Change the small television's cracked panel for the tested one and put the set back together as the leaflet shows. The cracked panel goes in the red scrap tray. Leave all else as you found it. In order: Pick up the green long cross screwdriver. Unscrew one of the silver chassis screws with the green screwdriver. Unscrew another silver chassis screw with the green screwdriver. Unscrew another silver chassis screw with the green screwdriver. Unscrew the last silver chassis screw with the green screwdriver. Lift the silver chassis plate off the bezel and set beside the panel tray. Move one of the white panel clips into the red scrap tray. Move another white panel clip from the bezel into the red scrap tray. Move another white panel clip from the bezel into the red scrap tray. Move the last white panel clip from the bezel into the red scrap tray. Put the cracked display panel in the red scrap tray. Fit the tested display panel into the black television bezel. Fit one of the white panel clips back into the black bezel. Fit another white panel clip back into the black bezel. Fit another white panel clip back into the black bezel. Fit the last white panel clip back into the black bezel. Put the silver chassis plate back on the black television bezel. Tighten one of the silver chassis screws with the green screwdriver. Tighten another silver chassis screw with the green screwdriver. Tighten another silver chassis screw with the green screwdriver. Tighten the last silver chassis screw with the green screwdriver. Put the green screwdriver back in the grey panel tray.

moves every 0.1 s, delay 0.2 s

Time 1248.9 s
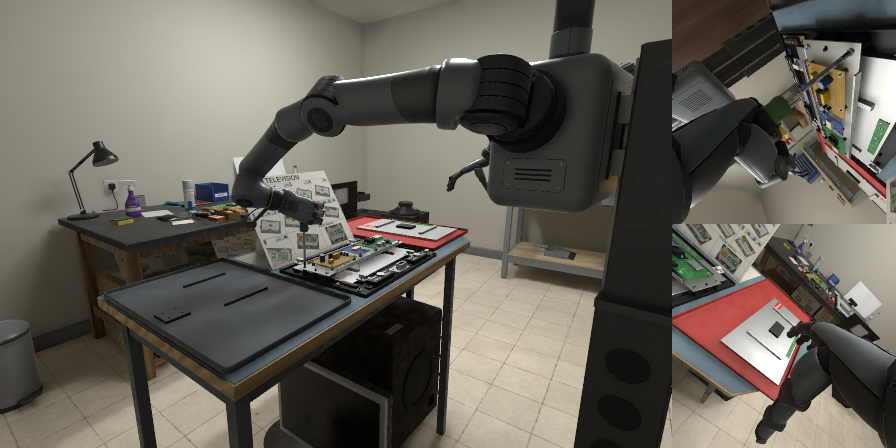C512 R625543594499600500417499556096t517474616i531621614m506622615r480622611e693459516 L486546506557521579424476561000t523465594i525456567m506462565r487464559e495479434

L500502499501500498500
hold
hold
L499499501500499498500
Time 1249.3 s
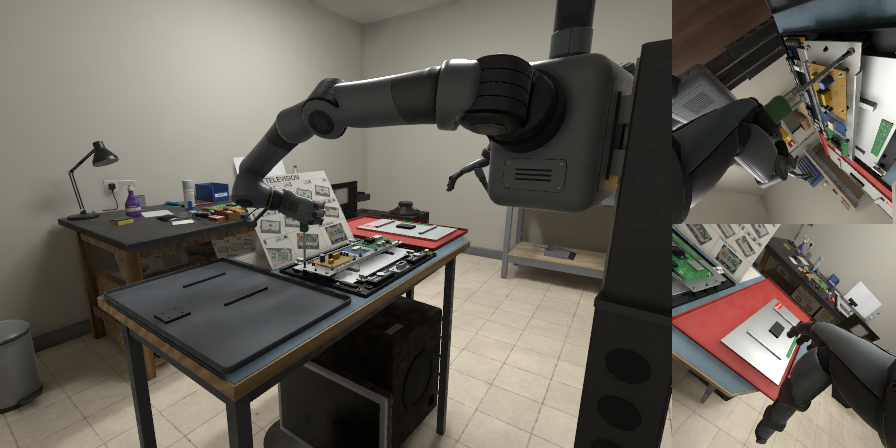C512 R625543594499600500417499556096t517474616i531621614m506622615r480622611e693459516 L487546506558521579425476562000t523465594i525456567m506462565r487464559e495480435

L498497503500498498500
L499494502500497498500
L500493501500496499500
L498494502501491500500
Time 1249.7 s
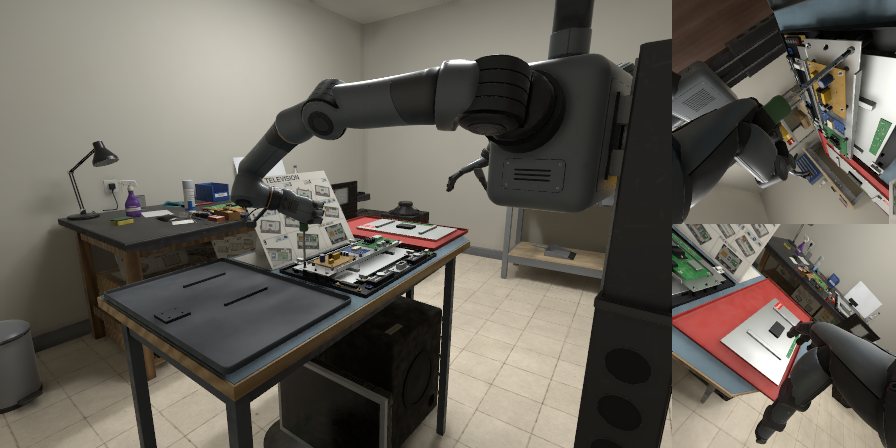C512 R624543594499600500417499556096t517474616i531621614m506622615r480622611e693459516 L486546507557521580424477560000t523465594i525456567m506462565r487464559e495481435

L495496504500485500500
L493497504500482500500
L493498503500482500500
L492499503500482500500
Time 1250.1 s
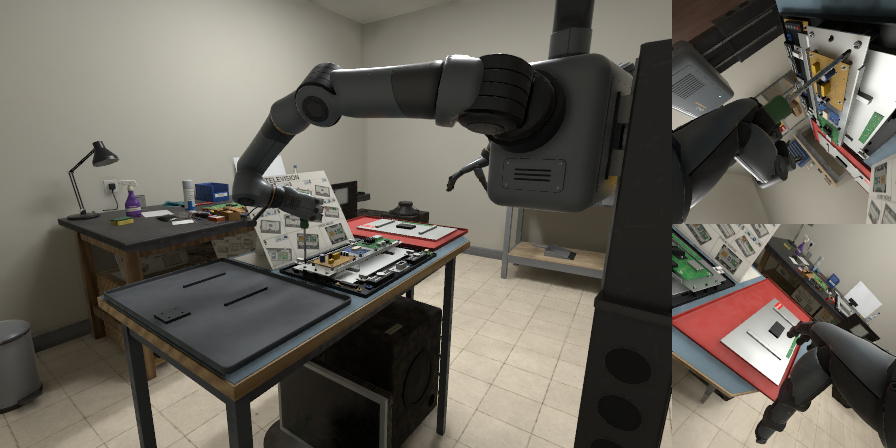C512 R624543594499600500417499556096t517474616i531621614m506622615r480622611e693459516 L484544509543521588414478547000t523465594i525456567m506462565r487464559e493475430

L492500503500481500500
L493500501500481500500
L493500501499482500500
L492500500499482500500
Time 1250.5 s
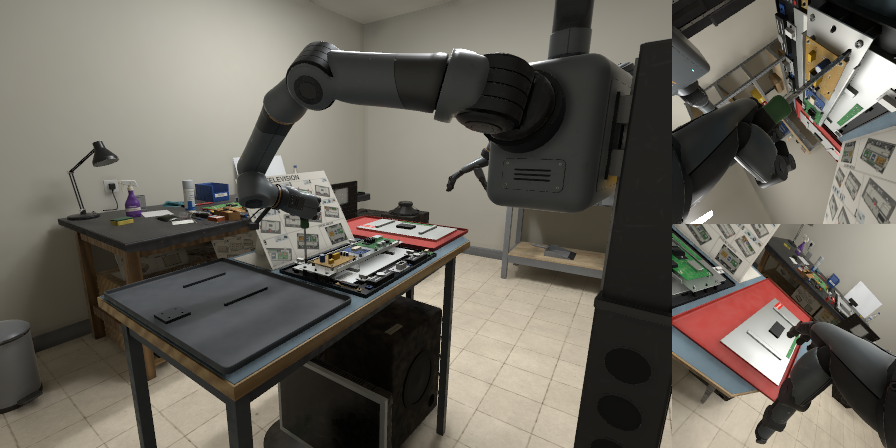C512 R624543594499600500417499556096t517474616i531621614m506622615r480622611e693459516 L479544510516520597405478520000t523465594i525456567m506462565r487464559e490468421

L492499500500482500500
L492499499500482500500
L492500499500482500500
L492500499500482500500m500496500r500498500
